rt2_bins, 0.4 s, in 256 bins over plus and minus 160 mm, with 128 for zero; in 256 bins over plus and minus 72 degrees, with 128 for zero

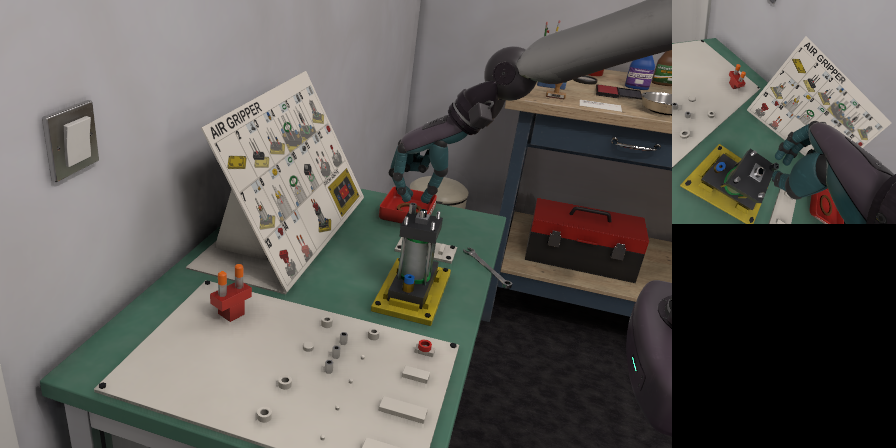R 510 -63 167, -1 -1 -100, 100 4 -1, 14, tips 15 32 124, 23 61 125, 6 61 125, -10 40 66, -22 39 59. Base. Camera 344 881 588, 27 -85 -46, -94 -33 6

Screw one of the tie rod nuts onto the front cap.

0 128 128 117 128 128 184 217 128 128 128 128 128 128 128 128 128 128 128 128 128 128 128 128 128 128
